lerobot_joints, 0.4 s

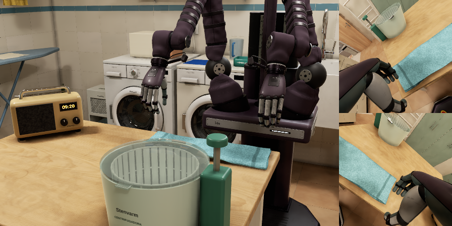R joints -115 14 -121 136 -10 23 -1, 425 -298 116, -17 -1 -98, 98 2 -17, 57, tips 15 6 139, 21 78 140, 4 78 140, -12 79 136, -28 81 121. L joints -108 38 -107 144 -143 -24 152, 413 98 117, -17 0 -99, -98 -3 17, 57, tips 15 -6 139, 21 -78 140, 4 -78 140, -12 -79 136, -27 -81 121. Torso joints 430. Camera 1571 318 508, -85 -43 -31, -44 90 -2
{"right_j1.pos": -115.0, "right_j2.pos": 14.2, "right_j3.pos": -120.5, "right_j4.pos": 135.6, "right_j5.pos": -9.8, "right_j6.pos": 22.9, "right_j7.pos": -1.5, "right_grip.pos": 50, "right_thumb_x.pos": 14.6, "right_thumb_y.pos": 6.0, "right_thumb_z.pos": 139.5, "right_index_x.pos": 20.9, "right_index_y.pos": 77.8, "right_index_z.pos": 140.2, "right_middle_x.pos": 3.9, "right_middle_y.pos": 78.1, "right_middle_z.pos": 140.3, "right_ring_x.pos": -12.4, "right_ring_y.pos": 78.6, "right_ring_z.pos": 136.0, "right_little_x.pos": -27.5, "right_little_y.pos": 81.3, "right_little_z.pos": 120.8, "left_j1.pos": -108.2, "left_j2.pos": 38.0, "left_j3.pos": -107.2, "left_j4.pos": 143.9, "left_j5.pos": -142.7, "left_j6.pos": -24.4, "left_j7.pos": 151.6, "left_grip.pos": 50, "left_thumb_x.pos": 14.6, "left_thumb_y.pos": -5.9, "left_thumb_z.pos": 139.5, "left_index_x.pos": 21.0, "left_index_y.pos": -77.5, "left_index_z.pos": 140.3, "left_middle_x.pos": 3.7, "left_middle_y.pos": -78.2, "left_middle_z.pos": 140.3, "left_ring_x.pos": -12.4, "left_ring_y.pos": -78.5, "left_ring_z.pos": 136.3, "left_little_x.pos": -27.3, "left_little_y.pos": -81.3, "left_little_z.pos": 120.6, "t1.pos": 430.0}

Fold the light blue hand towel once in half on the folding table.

{"right_j1.pos": -115.3, "right_j2.pos": 19.0, "right_j3.pos": -121.2, "right_j4.pos": 128.5, "right_j5.pos": 1.0, "right_j6.pos": 32.5, "right_j7.pos": -10.5, "right_grip.pos": 54, "right_thumb_x.pos": 14.6, "right_thumb_y.pos": 3.6, "right_thumb_z.pos": 139.4, "right_index_x.pos": 20.9, "right_index_y.pos": 80.3, "right_index_z.pos": 140.3, "right_middle_x.pos": 3.9, "right_middle_y.pos": 80.5, "right_middle_z.pos": 140.3, "right_ring_x.pos": -12.4, "right_ring_y.pos": 81.1, "right_ring_z.pos": 136.0, "right_little_x.pos": -27.5, "right_little_y.pos": 83.8, "right_little_z.pos": 120.7, "left_j1.pos": -112.6, "left_j2.pos": 40.3, "left_j3.pos": -114.3, "left_j4.pos": 138.0, "left_j5.pos": -149.5, "left_j6.pos": -33.9, "left_j7.pos": 157.0, "left_grip.pos": 54, "left_thumb_x.pos": 14.6, "left_thumb_y.pos": -3.5, "left_thumb_z.pos": 139.5, "left_index_x.pos": 21.0, "left_index_y.pos": -80.1, "left_index_z.pos": 140.3, "left_middle_x.pos": 3.7, "left_middle_y.pos": -80.6, "left_middle_z.pos": 140.3, "left_ring_x.pos": -12.4, "left_ring_y.pos": -81.0, "left_ring_z.pos": 136.3, "left_little_x.pos": -27.3, "left_little_y.pos": -83.7, "left_little_z.pos": 120.6, "t1.pos": 430.0}
